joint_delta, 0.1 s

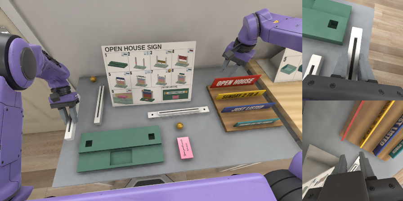R joints 138 51 30 86 94 89 -142, 540 -397 942, 0 0 -100, -75 -66 0, 32. L joints 124 -5 -17 87 40 -92 13, 420 317 834, -62 -4 -79, -6 100 0, 25. Torso joints 681. Base. Head -6 56. Camera 121 -7 1385, 56 -6 -83, -10 -99 0

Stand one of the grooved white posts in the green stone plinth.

R500501500501500500500500 L515494505515497512487490 B500500500
